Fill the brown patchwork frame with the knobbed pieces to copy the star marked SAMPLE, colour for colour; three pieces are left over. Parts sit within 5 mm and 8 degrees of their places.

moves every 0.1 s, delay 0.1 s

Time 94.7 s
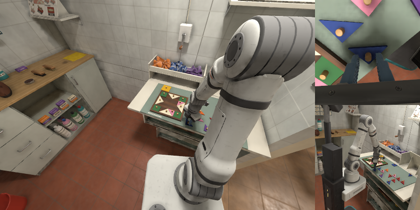C550 R550659344500600501544501410030e541521295

R500505499
hold
hold
R500499500500500500471
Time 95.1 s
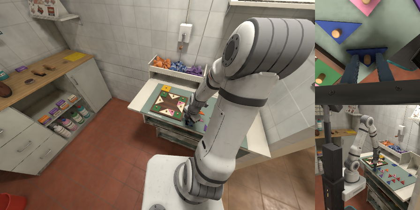C550 R550661344500600501544501410030e542522297

hold
R500500500
hold
hold
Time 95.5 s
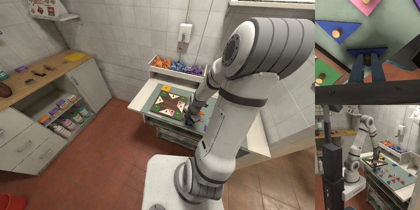C550 R550661344500600501544501410011e541522297

hold
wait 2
R500484500
R500468501
R499465504500496500500
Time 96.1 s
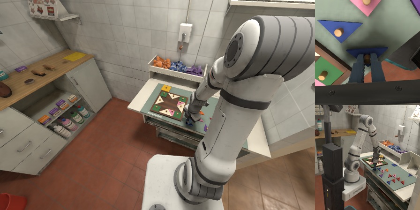C550 R550656343500600501544501410011e541521294

R497474511500491500500
R495487524499482500500
R492495534500474500500
R490499542500468500500
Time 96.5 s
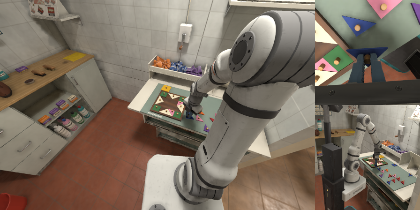C550 R548647351500600500560500420011e539518288

R489499546500464500500
R488500547500461500500
R488501547501461500500
R488502549501461501500
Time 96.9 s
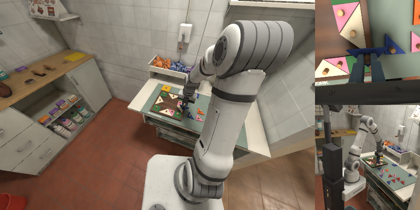C550 R543647370500600500593500463011e538523301

R488503550500462501500
R489506548500464500500
R490508542501467500500
R492508532501474500500
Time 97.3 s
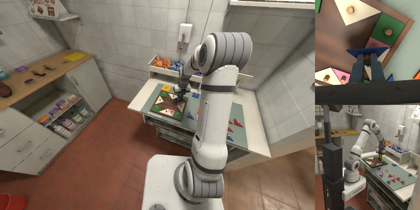C550 R539649390499600499599501516011e537531316

R494508522501482500500
R497507511501491500500
R500506504
R501502501500499500500
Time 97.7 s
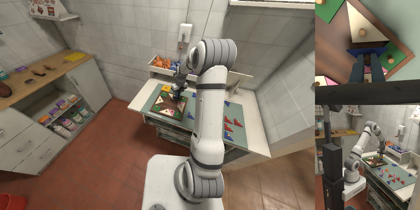C550 R537652398499600500593501538011e536537324

hold
hold
hold
R500506500500501500500
R500511500
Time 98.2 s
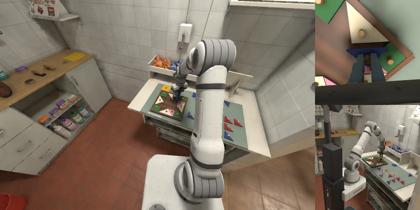C550 R537653399499600500592501539011e536538324

R500513500
R500511499
R501508500
R502505502
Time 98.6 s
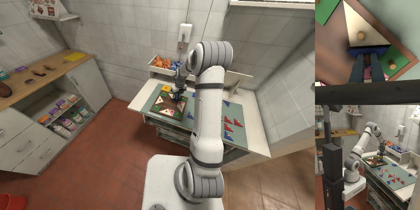C550 R537657399499600500592501538011e536540327

R504503504
R505502504
hold
hold
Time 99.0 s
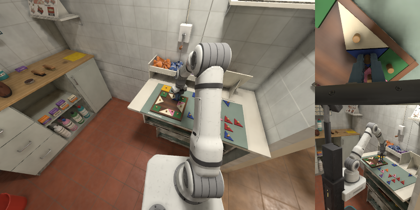C550 R538659400499600500592501538011e537541328

R500500500
hold
R500500500500500500514
R500500500500500500511
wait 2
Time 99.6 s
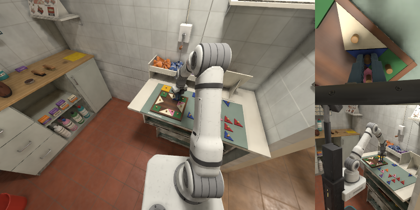C550 R539659400499600500592501538017e537541328

hold
hold
R500497500
R500487500
R501476499
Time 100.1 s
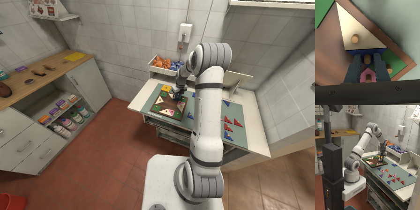C550 R538658400499600500592501538022e537541328

R506475495501502500500
R513481491500504500507
R526489483500507500500
R538495475500510500500
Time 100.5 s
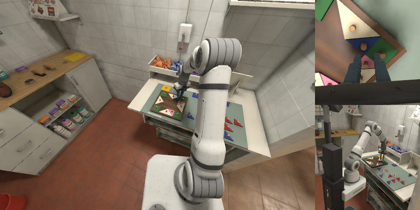C550 R541650398499600500593501536022e538536323

R549500467500513500500
R555502463500515500500
R559501462500515500500
R560499462499515500500
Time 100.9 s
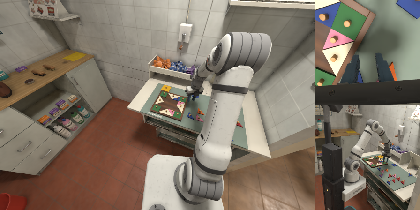C550 R563649383499600501599501515029e546531314

R560500462499516499500
R559502463499516499500
R557504463500515499500
R554506465500514499500
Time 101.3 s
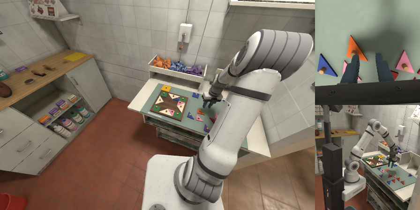C550 R588650367499600500600501492029e557528306

R545507470499512500500
R534507478499509500500
R520506487500505499500
R508504494
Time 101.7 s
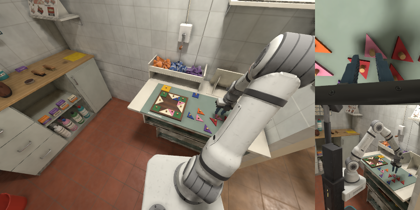C550 R604652356499600500597502477029e566529302

R502502498
R501501500
hold
hold
R499507501
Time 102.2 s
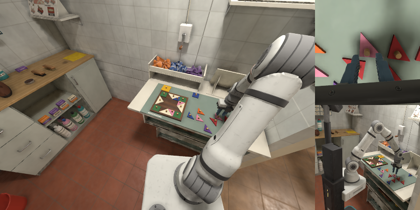C550 R607654354500600501597501476029e567529301

R499513502
R500516502
R500513501
R500509500
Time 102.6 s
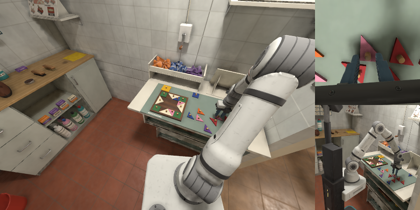C550 R607658355500600501597501476029e568531304

R500505500
hold
hold
R500500500500500500471
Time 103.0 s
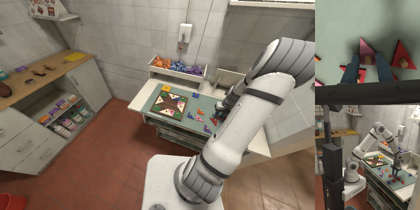C550 R607661355500600501597501476029e570532305

hold
hold
hold
hold
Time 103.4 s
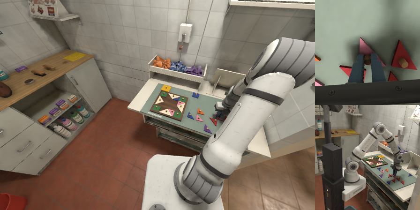C550 R607661355500600501597501476011e570532305

hold
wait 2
R500482500
R499465501
R493462504
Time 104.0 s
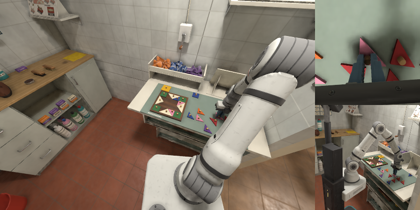C550 R606656355500600501597500476011e568531304

R485473509
R471485518
R457494525
R445499531
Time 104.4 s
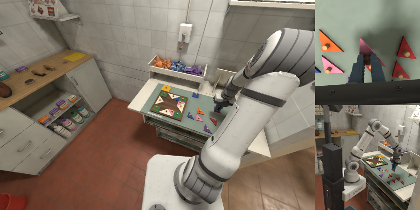C550 R597646361500600500597500476011e561527300

R439500534
R435500536
R433500537
R433500538500501501500
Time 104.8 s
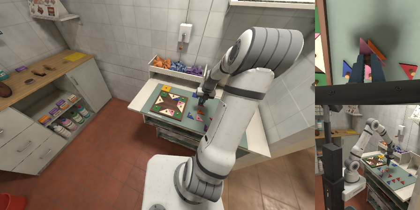C550 R572646376500600500597500476011e551527306

R434500540
R435502540
R435505539
R438508537
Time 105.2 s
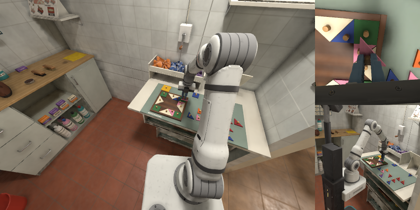C550 R547646390500600500597500475011e540532316

R444510535
R457511527
R471510518
R485508509
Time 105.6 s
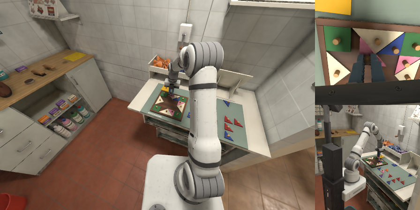C550 R523650405500600500597500475011e530540327

R495506503
hold
hold
R500500500
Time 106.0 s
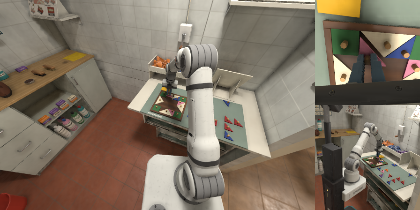C550 R521653407499600500597501475011e528543329

hold
R500501500
R500505499
R500510499
R500513499
R500512499
